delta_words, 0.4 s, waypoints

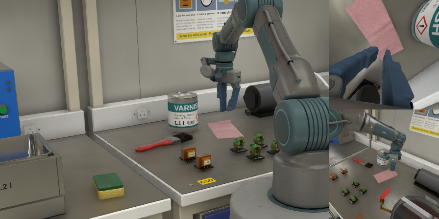R 208 418 1691, 0 100 2, -76 -1 65, 16. Camera 490, -1 24 97, 100 4 0

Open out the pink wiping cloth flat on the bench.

R left 1 up 3 near 19 ccw 36 tipright 1
